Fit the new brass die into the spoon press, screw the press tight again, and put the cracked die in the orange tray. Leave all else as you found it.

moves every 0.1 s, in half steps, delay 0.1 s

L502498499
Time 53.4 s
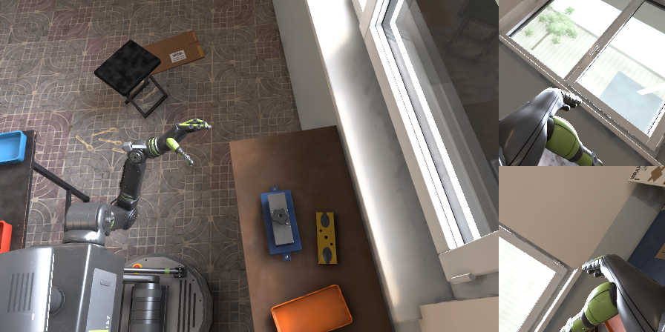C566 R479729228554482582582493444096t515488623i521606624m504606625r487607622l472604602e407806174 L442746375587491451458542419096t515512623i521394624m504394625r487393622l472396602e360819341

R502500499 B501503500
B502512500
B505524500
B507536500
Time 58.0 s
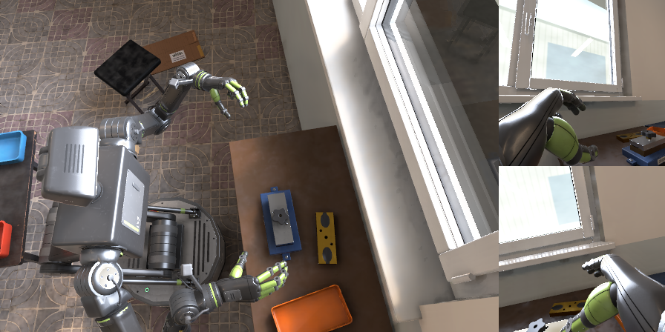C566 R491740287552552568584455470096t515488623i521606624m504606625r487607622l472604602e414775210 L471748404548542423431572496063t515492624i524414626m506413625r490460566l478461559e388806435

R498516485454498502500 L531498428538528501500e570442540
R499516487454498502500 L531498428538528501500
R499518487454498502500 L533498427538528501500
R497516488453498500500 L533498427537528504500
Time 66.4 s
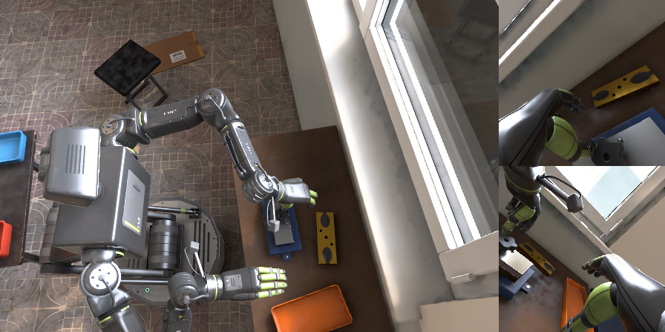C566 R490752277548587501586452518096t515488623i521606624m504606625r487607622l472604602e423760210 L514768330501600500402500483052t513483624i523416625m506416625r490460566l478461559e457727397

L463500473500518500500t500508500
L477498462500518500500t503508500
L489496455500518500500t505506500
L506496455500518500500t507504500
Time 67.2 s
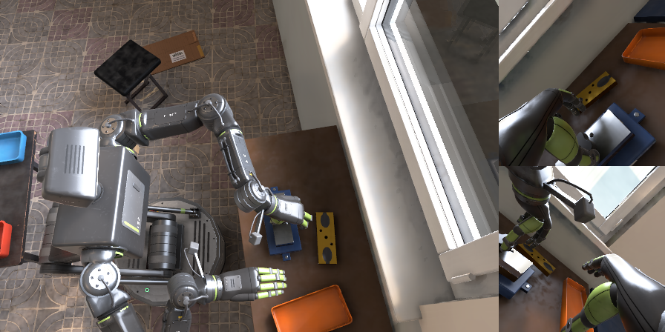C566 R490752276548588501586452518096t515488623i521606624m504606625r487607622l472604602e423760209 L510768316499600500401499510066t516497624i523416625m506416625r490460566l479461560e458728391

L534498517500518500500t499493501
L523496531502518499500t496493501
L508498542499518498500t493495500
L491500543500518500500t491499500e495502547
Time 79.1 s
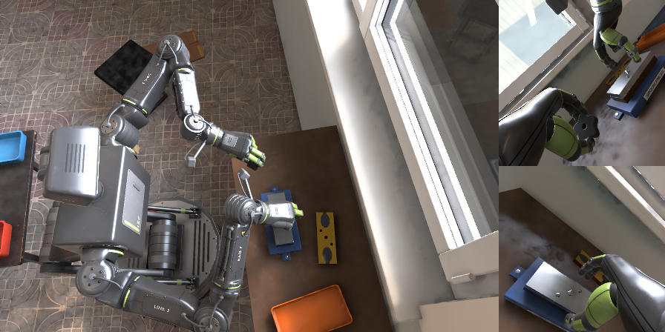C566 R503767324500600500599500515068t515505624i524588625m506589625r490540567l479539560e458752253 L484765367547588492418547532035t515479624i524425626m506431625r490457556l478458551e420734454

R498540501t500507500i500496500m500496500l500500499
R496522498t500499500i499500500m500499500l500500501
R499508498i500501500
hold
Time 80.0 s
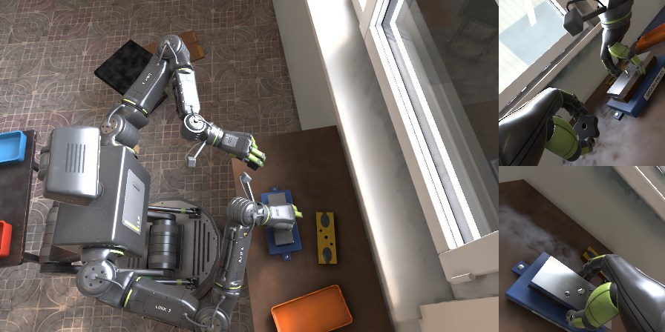C566 R503775324500600500599500516056t515511625i524583625m506582625r490540566l479539560e457757252 L484766367547588492418547532035t515479624i524425626m506431625r490457556l478458551e420734454

Rt500504500i500495500m501500500
Rt500504500i500501500
Rt500505500i500497500m500496499
Rt501519497i499489499m499489498r500501498l501500498
Rt502532492i498481497m499482495r500500497
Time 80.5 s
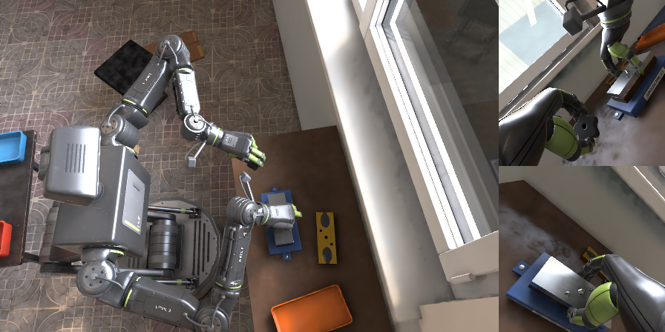C566 R503774325500600500599500516051t515515625i524581625m506581625r490540566l478539559e457757252 L484766367547588492418547532035t515479624i524425626m506431625r490457556l478458551e420734454

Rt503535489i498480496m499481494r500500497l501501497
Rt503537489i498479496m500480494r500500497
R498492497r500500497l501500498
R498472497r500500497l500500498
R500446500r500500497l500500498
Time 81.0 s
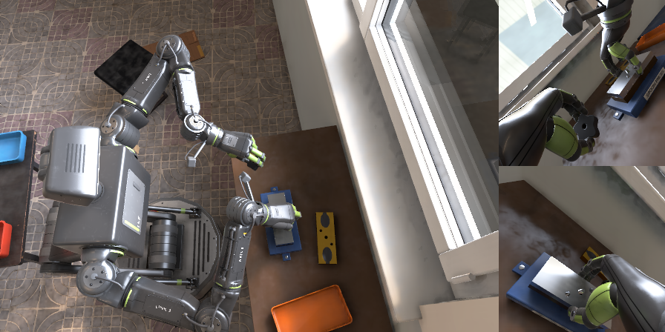C566 R503774325500600500599500516048t515516624i523579625m507579625r490540561l479540556e457757252 L484766367547588492418547532035t515479624i524425626m506431625r490457556l478458551e420734454

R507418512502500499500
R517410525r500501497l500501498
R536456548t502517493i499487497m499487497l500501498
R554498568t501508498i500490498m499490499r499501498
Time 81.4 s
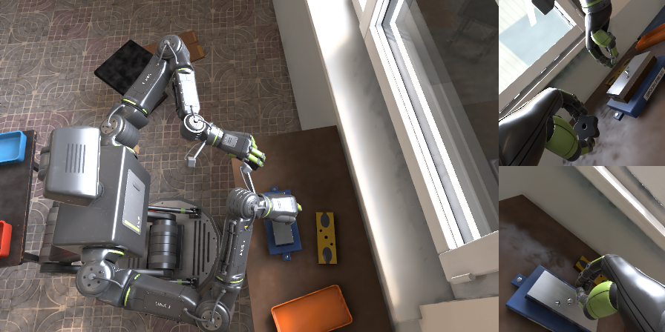C566 R505760327500600500599500516000t518550615i522560622m506561620r491540558l479540553e460748258 L484765367548588492418548532035t515479624i524425626m506431625r490457556l478458551e420734454

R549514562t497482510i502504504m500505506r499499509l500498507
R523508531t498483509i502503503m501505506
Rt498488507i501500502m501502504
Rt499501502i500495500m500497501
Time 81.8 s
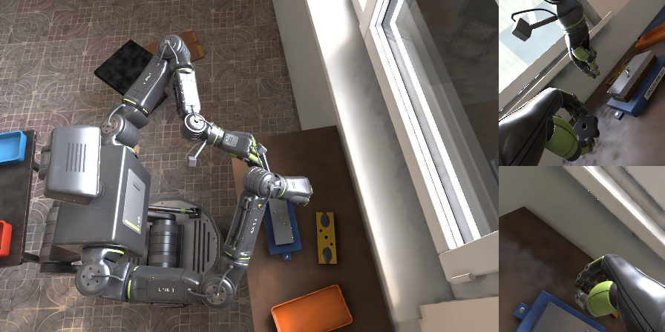C566 R514761339499600500599501516006t516540623i524562625m506560624r490540564l479539558e462745271 L484766368547588492418547532035t515479624i524425626m506431625r490457556l478458551e420734454

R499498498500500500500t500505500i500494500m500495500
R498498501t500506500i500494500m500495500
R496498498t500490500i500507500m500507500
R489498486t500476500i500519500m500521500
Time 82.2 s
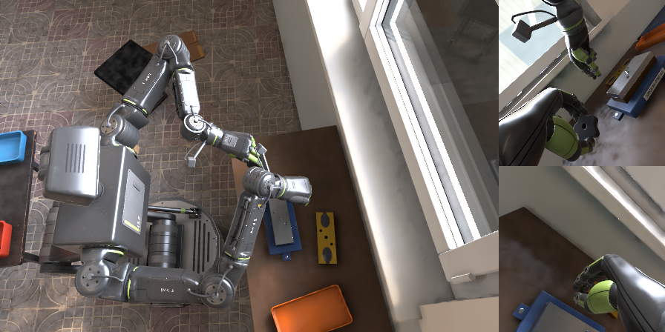C566 R514760339499600500599501516000t515541624i524556626m506555626r490540566l478539559e462745271 L484765367548588492418547532035t515479624i524425626m506431625r490457556l478458551e420734454

R482500478t500467500i500525500m500527500e498498473
R481500476i500522500m500521500e497492467
R483500475t500487499i500514499m500513499e496492465 L499498498
R481500476
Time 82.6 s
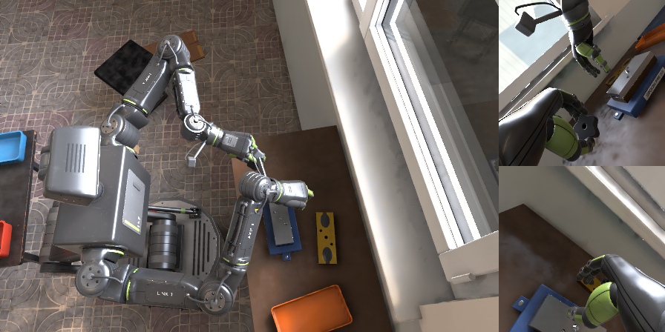C566 R511761336500600500599500516054t515511625i524580626m506581626r490540566l478539559e461744266 L484766367547588492418547532035t515479624i524425626m506431625r490457556l478458551e420734454

R480500479m500502500
R482500478
R481500476
R481502476
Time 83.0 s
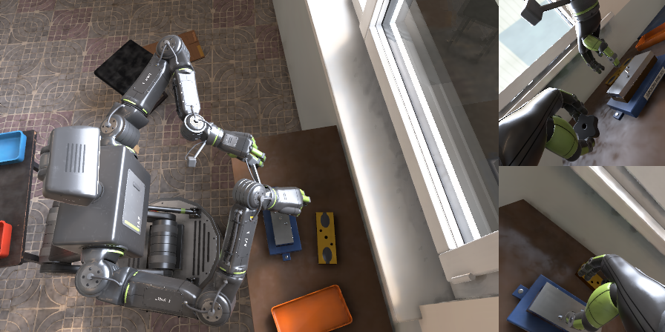C566 R508761331500600500599500516065t515507624i524587625m506587625r490540566l478539559e460745260 L484766367547588492418547532035t515479624i524425626m506431625r490457556l478458551e420734454

R482504478
R482506478
R485510479
R489516486502498499500
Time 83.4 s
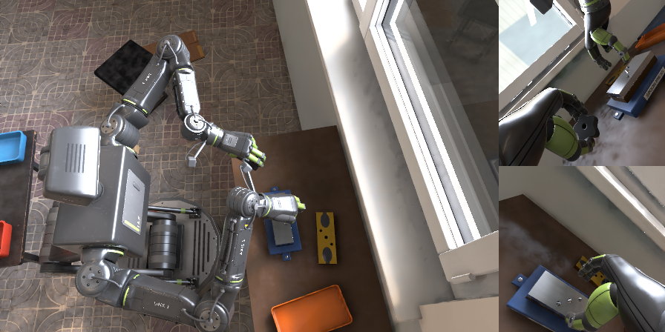C566 R504763326500600500599500516065t515507624i524587625m506587625r490540566l478539559e459747255 L484766367547588492418547532035t515479624i524425626m506431625r490457556l478458551e420734454

R493518492
R495510496500500500500
hold
R499498498
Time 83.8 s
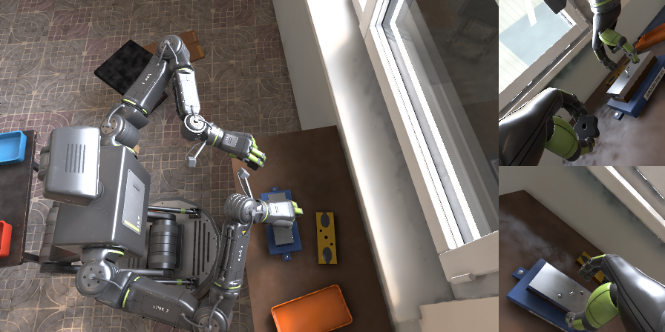C566 R503766324500600500599500517065t515507624i524587625m506587625r490540566l478539559e458750252 L484766367547588492418547532035t515479624i524425626m506431625r490457556l478458551e420734454

hold
R499504498i500499500
R502518499
R502532499500502500500
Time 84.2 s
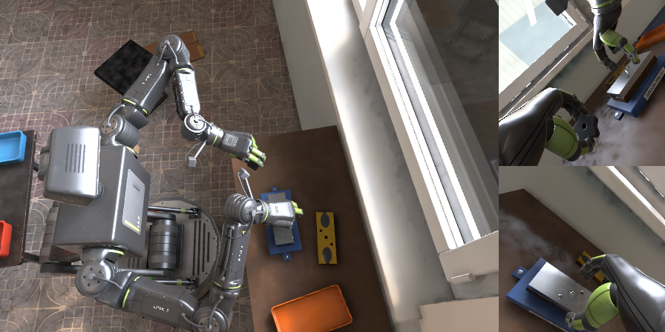C566 R503767324500600500599500516065t515507624i524586625m506587625r490540566l478539559e458750252 L484766367547588492418547532035t515479624i524425626m506431625r490457556l478458551e420734454

R500536500
R499530498
R499516498
Lm501506499
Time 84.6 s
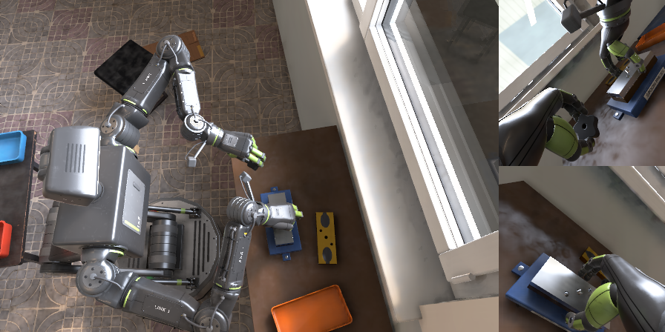C566 R503775324500600500599500516064t515507624i524586625m506587625r490540566l478539559e457754251 L484766367547588492418547532035t515479624i524425626m506431625r490457556l478458551e420734454

hold
hold
Rt500506500i500494500m500495500
hold
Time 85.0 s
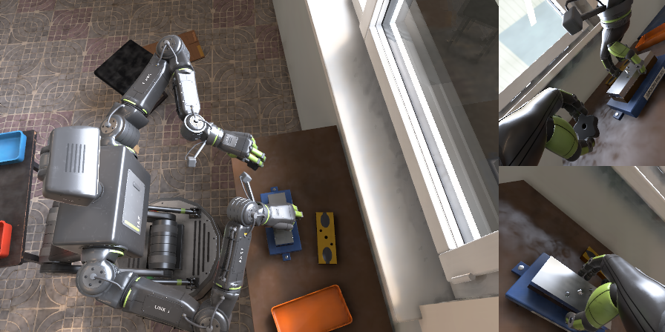C566 R503775325500600500599500516064t515507624i524586625m506587625r490540566l478539559e457754251 L484766367547588492418547532036t515479624i524425626m506431626r490457556l478458551e420734454

Rt500506500i500494500m500495500
Rt500505500i500495500m500495500
Rt500504500i499500500m500495500
Rt500499500m500498500
Rt501510499i499495500m500496499r500500499
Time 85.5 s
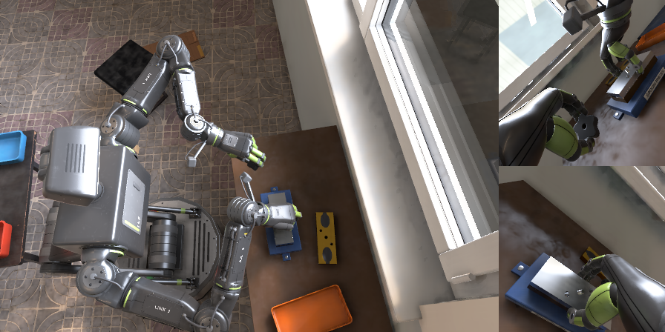C566 R504774325500600500599500516052t515513624i523581625m506580626r490540566l478539559e457754251 L484766367547588492418547532036t515479624i524425626m506431626r490457556l478458551e420734454

Rt502524496i499487499m500489497r500500497l501501498
Rt503537490i499481497m499482494
Rr500500497l501501497
R499494498t503537489i499480496m499481494r500500497
R499482498m500481495l501500498
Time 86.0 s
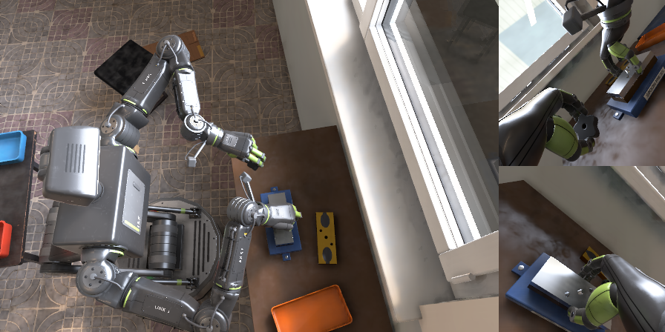C566 R503775325500600500599500516048t515516624i523579625m506579625r490540563l479540556e457754251 L484766367547588492418547532036t515479624i524425626m506431626r490457556l478458551e420734454

R499464498r500500497l500500498
R497442499
R498432501r500501497l500500498
R505428509
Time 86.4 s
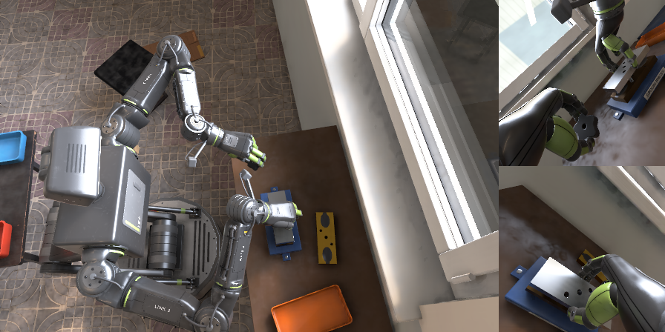C566 R504768324500600500599500515048t515516624i524578625m507578625r490540560l479540554e458752252 L484766367547588492418547532036t515479624i524425626m506431626r490457556l478458551e420734454

R516440523r500501498l500501498
R537468550
R554496570e516482577
R559506579r500501499l500501499e510480587
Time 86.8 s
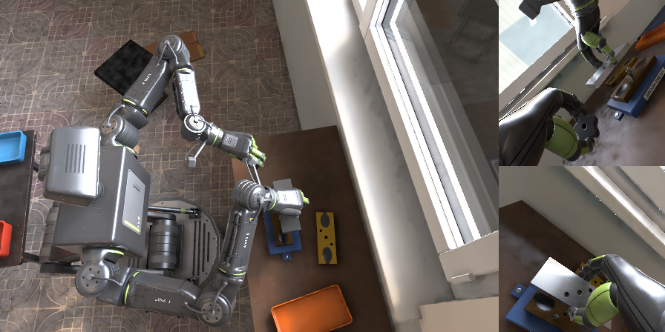C566 R510760332499600500599501516048t515516624i524578625m507578625r490541557l478541552e461745261 L484766367547588492418547532036t515479624i524425626m506431626r490457556l478458551e420734454

R562508580e506478592
R558514577e500486593 Le500500500
R554524570r500501499e494480587
R543552556e491484563
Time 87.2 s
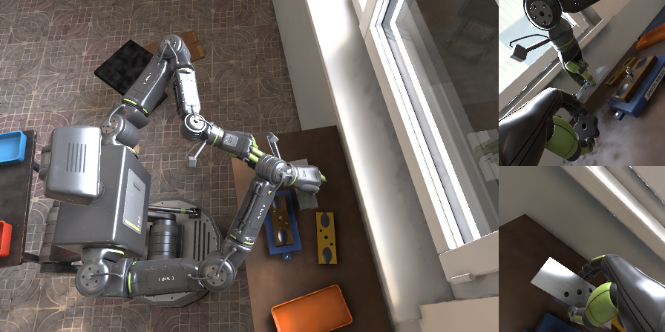C566 R523764350499600500599501516048t515516624i524578625m507578625r490542556l478542551e462741281 L484766367547588492418547532036t515479624i524425626m506431626r490457556l478458551e420734454

R533564539e494496541 Le499498498
R518562522e495500524
R510554508e497504511
R503532501e498510501
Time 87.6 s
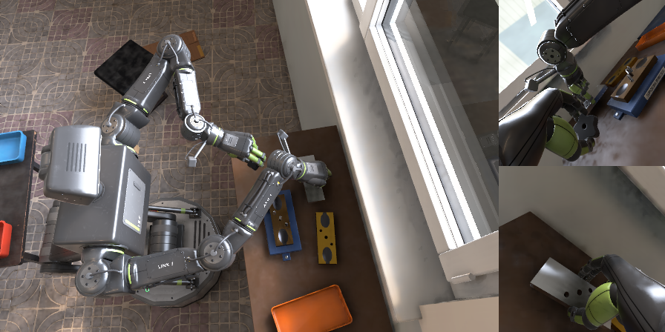C566 R529779359499600499599501516048t515516624i524578625m507579625r490543556l478542551e461739291 L484766367547588492418547532036t515479624i524425626m506431626r490457556l478458551e420734454

R499518498e499512503
R497510499e499508503
R496506498e499506498
R499500498e498498501
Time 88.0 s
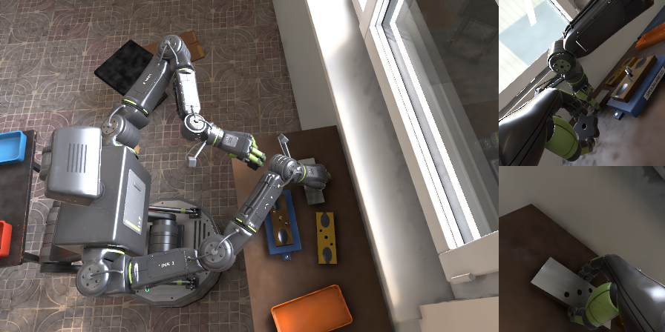C566 R530785359500600500599500516048t515516624i524578625m507579626r490543556l478542551e461742291 L484766367548588492418548532036t515479624i524425626m506431626r490457556l478458551e420734454

R498502497
R498502497t505538488
hold
hold
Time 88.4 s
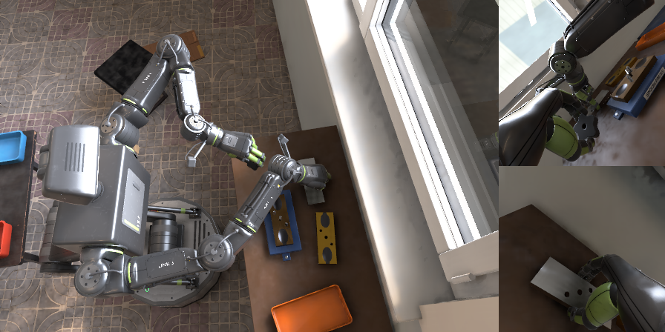C566 R530785359500600500599500516048t515516624i524578625m507579625r490543556l478542551e461742291 L484766367547588492418547532036t515479624i524425626m506431626r490457556l478458551e420733454

R498506497t503525495i498487498m499487497
R496502498t500506500i500497500m500497500
R496498498t500498500i500502500m500501500
R498492497t500497500i500503500m500503500
R496470498t500492500i500506500m500506500r500500501l500500501
R495444496501500497500t500488499i500511500m500512499r500500503l501498503
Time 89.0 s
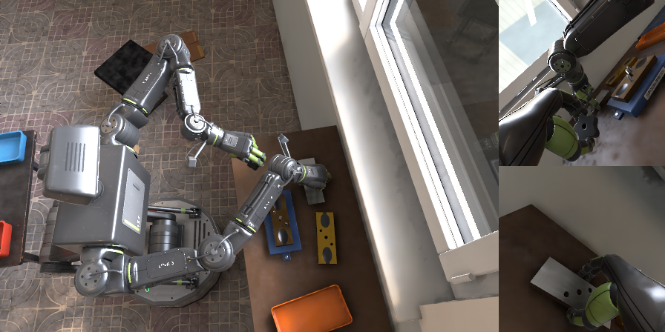C566 R530784359499600500599501516054t515513625i524581625m507582626r490543556l478542551e461742291 L484766367547588492418547532036t515479624i524425626m506431626r490457556l478458551e420734454

R488424488505500492500t500492500i500507500m500507500r500499504l501497504
R478420476506500487500t500497500i500502500m499502500r500498507l500499502
R469438460509500480500t500501500l501498503
R458464448512500477500t500502500r500500503l500500502e501488397
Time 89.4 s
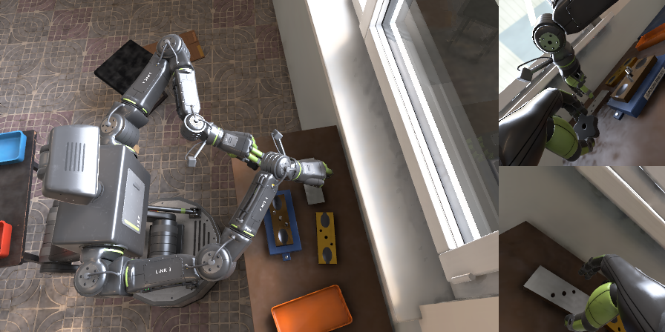C566 R527769355507600503598492516071t515503624i524589626m506589626r490541562l478539555e461736285 L484766367548588492418548532036t515479624i524425626m506431626r490457556l478458551e420733454

R448478436512500477500r500500502e494496389
R439482429509500480500r500500502l500500502
R437486426503500493500l501500502
R441494425494500513500
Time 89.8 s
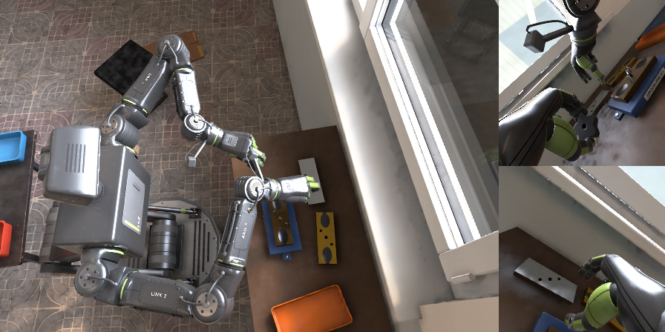C566 R516764341524596511596475514069t515505624i524589626m506589626r490540565l478539558e460735261 L484766367548588492418548532036t515479624i524425626m506431626r490457556l478458551e420734454

R448498433488500526500l500500501
R456504442486500532500l500500501
R467530457488500526500e492496479
R478558471491500520500
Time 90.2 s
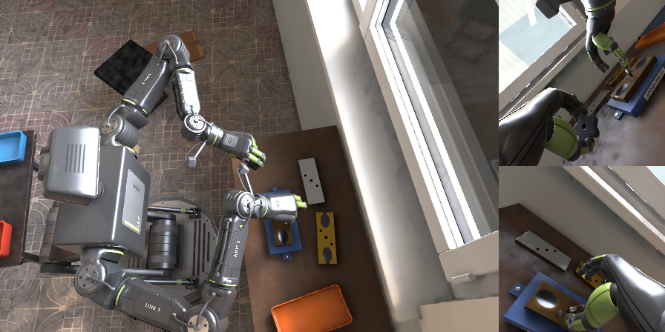C566 R505765327507600503599493515069t515505624i524589626m506589626r490540566l479539559e457733249 L484766367547588492418547532036t515479624i524425626m506431626r490457556l478458551e420734454

R488566484
R496554493 Lt501479494i497515496m501507497
R497530499
R497508499
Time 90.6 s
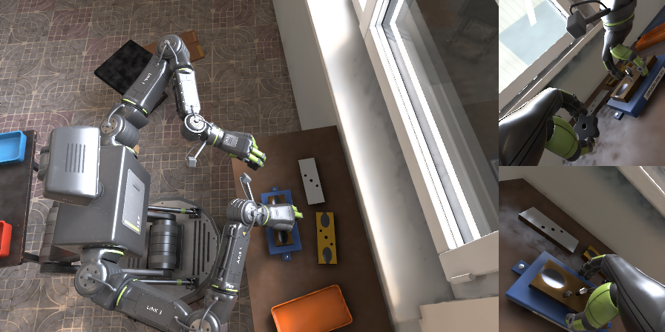C566 R503778324501600500599499515069t515505624i524589626m506589626r490540566l479539559e456738246 L484766367547588492418547532036t515479624i524425625m506431625r490457556l478458551e420734454

hold
R499498498
Rt500504500i499497500m500497500
R499500498500498500500t500505500i499496500m500495500
R499502498499496503500t500505500i500496500m500495500
